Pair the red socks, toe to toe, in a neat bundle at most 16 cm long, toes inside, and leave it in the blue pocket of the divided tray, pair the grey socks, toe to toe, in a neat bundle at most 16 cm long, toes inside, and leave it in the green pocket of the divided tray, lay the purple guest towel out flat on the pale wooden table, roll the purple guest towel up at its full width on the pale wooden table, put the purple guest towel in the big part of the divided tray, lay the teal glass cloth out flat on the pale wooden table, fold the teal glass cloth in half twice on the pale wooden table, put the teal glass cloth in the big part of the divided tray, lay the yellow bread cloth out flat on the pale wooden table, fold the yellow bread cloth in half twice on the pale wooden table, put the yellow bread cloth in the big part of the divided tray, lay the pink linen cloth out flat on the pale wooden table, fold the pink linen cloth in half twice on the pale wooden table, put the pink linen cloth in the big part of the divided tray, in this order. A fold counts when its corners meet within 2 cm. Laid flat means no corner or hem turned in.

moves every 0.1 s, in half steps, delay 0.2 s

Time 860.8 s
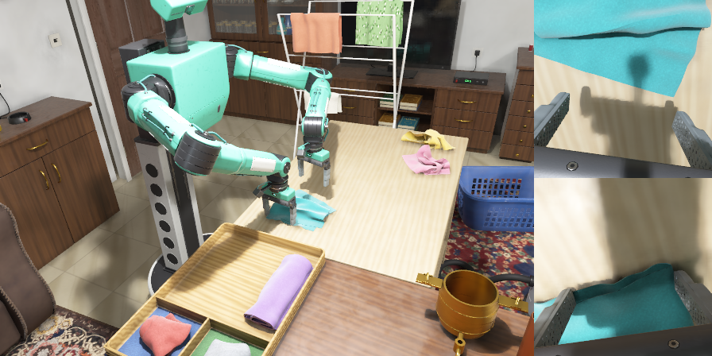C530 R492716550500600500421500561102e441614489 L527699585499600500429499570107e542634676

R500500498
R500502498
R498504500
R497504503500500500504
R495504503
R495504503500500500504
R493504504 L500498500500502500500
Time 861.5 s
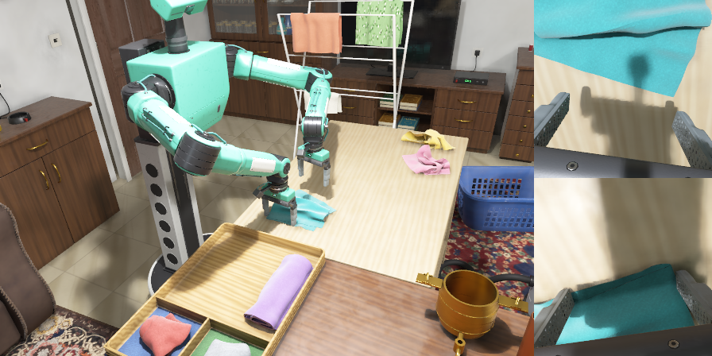C530 R492716550500600500421501561106e441614489 L527699585499600500429499570107e542634676

R495504503
hold
hold
R497486503500498502497 L499498504500500498500
R497470503 L500496508500502498500
R498458500500496502500 L504494511500504498500
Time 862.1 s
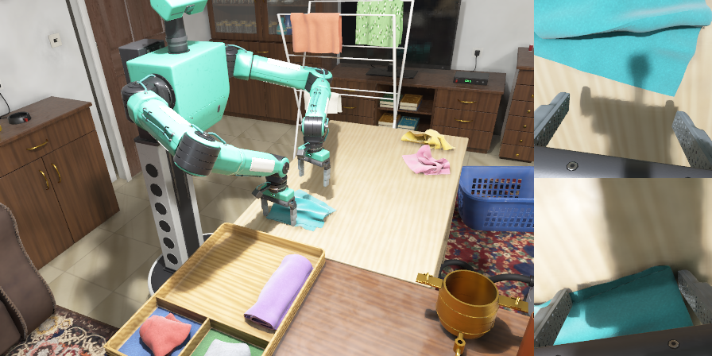C530 R492716551501600500421501561109e441614489 L527699585499600500430499571107e542634676

R506460499500494502500 L506492511500506498500
R538476488500488500500 L509492512500506498500
R567494478500482500500 L509492512500506500500
R567512480500480500500e534504523 L508496509500506500500
R547522490500484500500e529514522 L503498505500506500500
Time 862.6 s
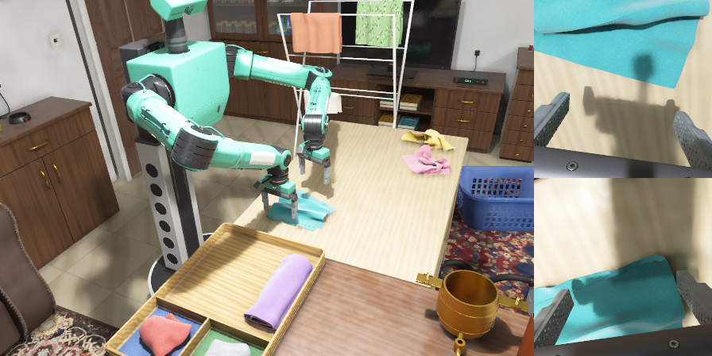C530 R496709549500600500417500555107e442610489 L529698588501600500433501574107e543632679

R523528495500490500500e520520516 L499498504500504500500
R505528497 L498498502500504500500
R498522500500498498500
R498510500 L498498498500502500500
R498504500
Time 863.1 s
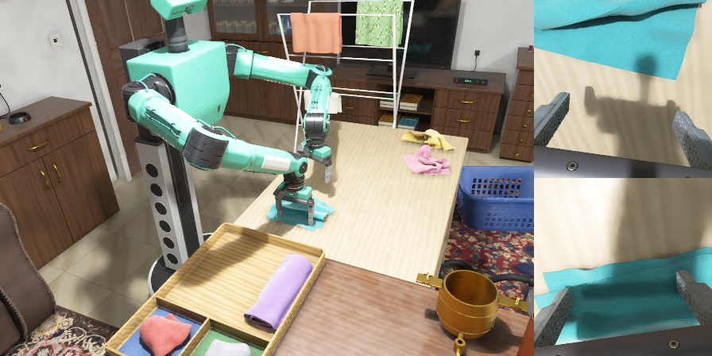C530 R505715546499600500412499547107e446614493 L529698589500600500436500577107e543632680

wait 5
R498502500
hold
R498502500
hold
R498504500
hold
hold
hold
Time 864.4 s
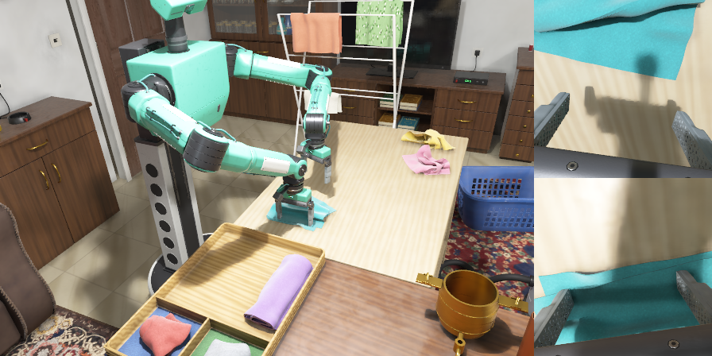C530 R505716546500600500411500546107e446614493 L529698588500600500436500577107e543632680

R495504495
R494502489500498502500
R490502484
R490504484500498500500
R488504484
R488502484498498502500
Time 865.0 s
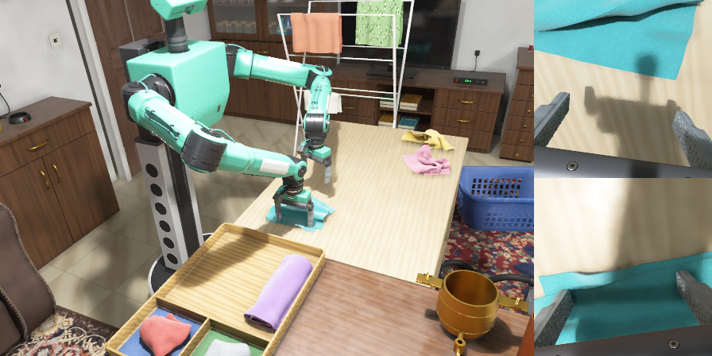C530 R504716544500600500411500545107e444614491 L529698588500600500436500577107e543632680

R488504484498498502500
R490504484
R488502484500498500500
R488502484
R488504484500498502500
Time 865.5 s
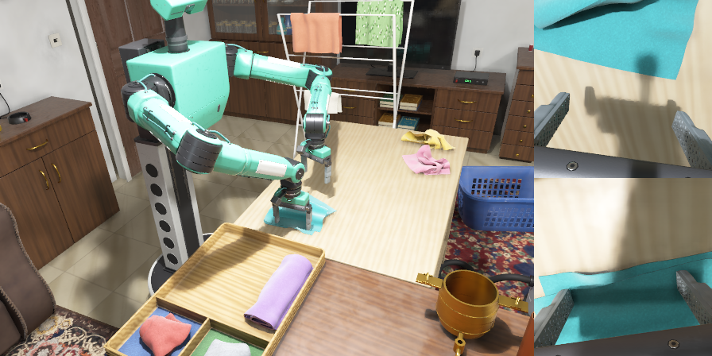C530 R502716540500600500410500543107e441613489 L529698589500600500436500577107e543632680

R490502484
R490502484500498500500
R491504486500498500500
R492502490
hold
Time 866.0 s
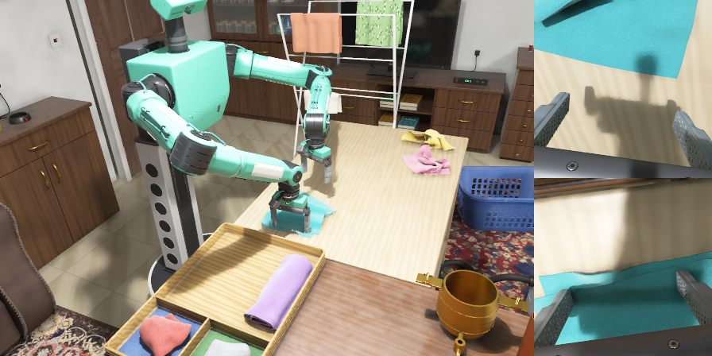C530 R500716536500600500409500542107e438613487 L529698588500600500436500577107e543632680

hold
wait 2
L496508491
L493520479
L491534469
L491542465
